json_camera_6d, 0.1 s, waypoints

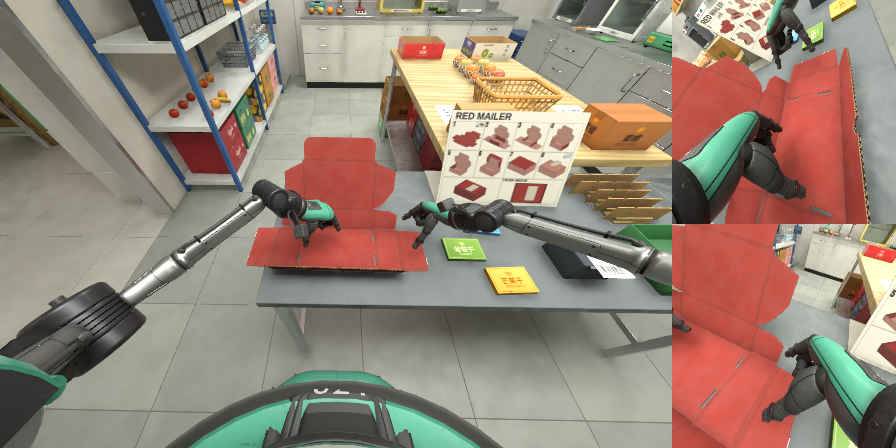R 218 17 654, -44 60 67, -9 -77 64, 62, tips 15 -6 125, 15 98 126, 6 43 74, -10 40 66, -22 39 59. L -38 33 640, 1 64 77, -86 40 -33, 63, tips 15 6 124, 15 -100 126, 6 -44 74, -10 -40 66, -22 -39 60. Base. Head 1 47. Camera 578, 0 -64 -77
{"right": {"position": [0.218, 0.017, 0.654], "rotation": [-0.894, -0.222, -0.389, -0.087, -0.767, 0.636], "gripper": 0.062, "thumb": [0.015, -0.006, 0.125], "index": [0.015, 0.098, 0.126], "middle": [0.006, 0.043, 0.074], "ring": [-0.010, 0.040, 0.066], "little": [-0.022, 0.039, 0.059]}, "left": {"position": [-0.038, 0.033, 0.640], "rotation": [0.518, 0.653, -0.552, -0.855, 0.402, -0.327], "gripper": 0.063, "thumb": [0.015, 0.006, 0.124], "index": [0.015, -0.100, 0.126], "middle": [0.006, -0.044, 0.074], "ring": [-0.010, -0.040, 0.066], "little": [-0.022, -0.039, 0.060]}, "base": [0.000, 0.000, 0.000], "head": [0.018, 0.815]}

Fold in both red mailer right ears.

{"right": {"position": [0.218, 0.005, 0.702], "rotation": [-0.876, -0.313, -0.368, 0.006, -0.768, 0.641], "gripper": 0.062, "thumb": [0.015, -0.006, 0.124], "index": [0.015, 0.100, 0.125], "middle": [0.006, 0.043, 0.074], "ring": [-0.010, 0.040, 0.066], "little": [-0.021, 0.039, 0.059]}, "left": {"position": [-0.038, 0.048, 0.666], "rotation": [0.511, 0.658, -0.552, -0.859, 0.397, -0.322], "gripper": 0.062, "thumb": [0.015, 0.006, 0.125], "index": [0.015, -0.099, 0.126], "middle": [0.006, -0.044, 0.074], "ring": [-0.010, -0.040, 0.066], "little": [-0.021, -0.039, 0.060]}, "base": [0.000, 0.000, 0.000], "head": [0.020, 0.804]}
